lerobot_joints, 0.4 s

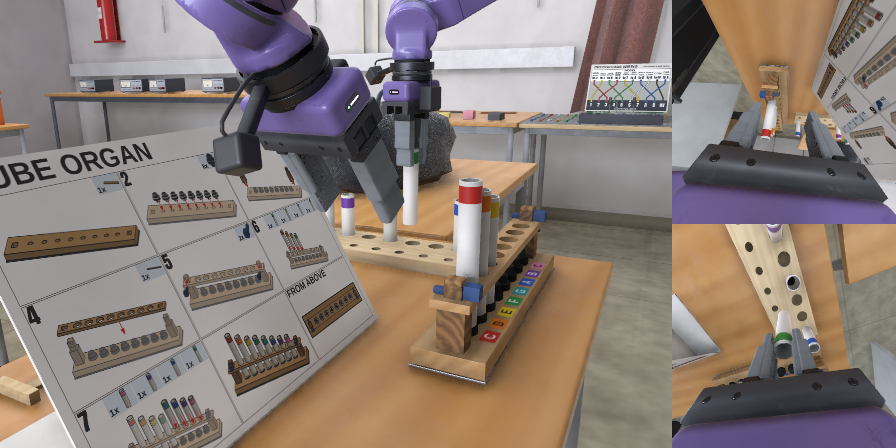R joints 111 42 48 93 85 74 28, 536 -246 180, 0 0 -100, -13 -99 0, 24. L joints 111 76 53 126 -47 -62 -46, 380 180 216, -7 -57 -82, 99 -11 0, 62. Torso joints 815. Base. Camera 117 603 330, 54 -80 -27, -83 -55 -2
{"right_j1.pos": 111.1, "right_j2.pos": 42.1, "right_j3.pos": 48.2, "right_j4.pos": 93.4, "right_j5.pos": 84.9, "right_j6.pos": 74.0, "right_j7.pos": 28.5, "right_grip.pos": 26, "left_j1.pos": 110.5, "left_j2.pos": 76.0, "left_j3.pos": 52.8, "left_j4.pos": 125.9, "left_j5.pos": -47.5, "left_j6.pos": -61.5, "left_j7.pos": -45.7, "left_grip.pos": 66, "t1.pos": 815.2, "forward.pos": 0.0, "left.pos": 0.0, "turn_left.pos": 0.0}

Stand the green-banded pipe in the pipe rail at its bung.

{"right_j1.pos": 115.7, "right_j2.pos": 41.9, "right_j3.pos": 50.0, "right_j4.pos": 104.5, "right_j5.pos": 82.8, "right_j6.pos": 76.5, "right_j7.pos": 58.7, "right_grip.pos": 0, "left_j1.pos": 110.5, "left_j2.pos": 76.0, "left_j3.pos": 52.8, "left_j4.pos": 125.9, "left_j5.pos": -47.5, "left_j6.pos": -61.5, "left_j7.pos": -45.7, "left_grip.pos": 66, "t1.pos": 815.2, "forward.pos": 0.0, "left.pos": 0.0, "turn_left.pos": 0.0}
